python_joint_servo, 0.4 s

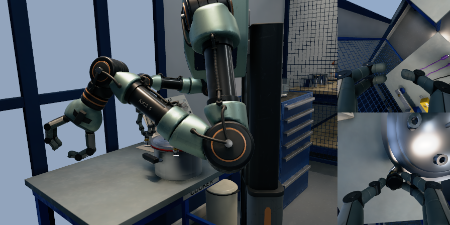R joints -18 40 125 38 -100 -114, 323 -344 194, 0 0 -100, -72 69 0, 29, tips 0 -24 146, 12 23 147, -12 22 147. L joints -12 28 141 19 -90 21, 437 281 320, 58 0 -81, -81 0 -58, 25, tips 0 22 130, 12 -20 131, -12 -20 130. Torso joints 943. Base. Camera 116 968 556, 7 -98 -20, -100 -7 -4
right.servo_j([-0.312, 0.691, 2.180, 0.659, -1.740, -1.998])
right.gripper.move(0.029)
right.move_thumb(0.000, -0.024, 0.146)
right.move_index(0.012, 0.023, 0.147)
right.move_middle(-0.012, 0.022, 0.147)
left.servo_j([-0.202, 0.487, 2.460, 0.326, -1.575, 0.370])
left.gripper.move(0.025)
left.move_thumb(0.000, 0.022, 0.130)
left.move_index(0.012, -0.020, 0.131)
left.move_middle(-0.012, -0.020, 0.130)
torso.move(0.943)
base.move(0.000, 0.000, 0.000)

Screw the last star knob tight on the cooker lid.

right.servo_j([-0.316, 0.707, 2.181, 0.675, -1.735, -1.070])
right.gripper.move(0.012)
right.move_thumb(0.000, -0.013, 0.143)
right.move_index(0.012, 0.015, 0.145)
right.move_middle(-0.012, 0.014, 0.145)
left.servo_j([-0.202, 0.489, 2.460, 0.327, -1.574, 0.371])
left.move_index(0.012, -0.021, 0.130)
